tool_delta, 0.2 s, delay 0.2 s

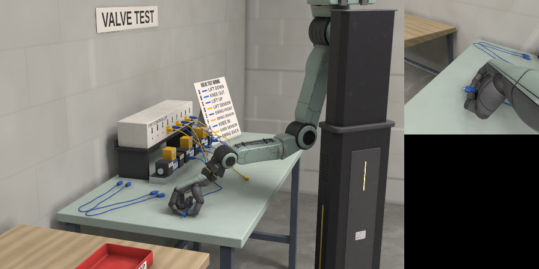R -70 750 1786, -12 90 -41, -96 0 27, 1, tips 23 40 128, 25 68 131, 8 52 80, -14 49 72. Base. Camera 748, 0 24 97, 100 1 0

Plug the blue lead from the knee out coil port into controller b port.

R502501489500500501499t502517492i503483489m500501497r500501497 B500500500
